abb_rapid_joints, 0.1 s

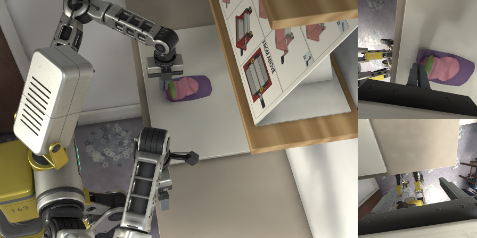R joints 146 44 -101 105 -43 107 -116, 309 -178 1062, 0 0 -100, 0 -100 0, 110. L joints -44 130 51 103 120 -87 -52, 409 261 889, -8 1 -100, 99 -7 -8, 4. Torso joints 230. Base. Camera 245 -801 2274, 11 55 -83, 97 -23 -3
T_ROB_R: MoveAbsJ [146.4,44.2,-100.9,104.8,-43.2,107.4,-115.9], vmax, fine, tool0;
T_ROB_R: g_MoveTo 110.0;
T_ROB_L: MoveAbsJ [-44.0,130.2,51.1,103.4,119.7,-86.9,-52.0], vmax, fine, tool0;
T_ROB_L: g_MoveTo 3.9;
Set_torso [229.5];
Set_base [0.0,0.0,0.0];

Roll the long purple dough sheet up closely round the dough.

T_ROB_L: MoveAbsJ [-45.4,132.6,51.5,99.2,121.8,-89.1,-54.0], vmax, fine, tool0;
T_ROB_L: g_MoveTo 6.2;
Set_base [-0.2,0.0,0.0];
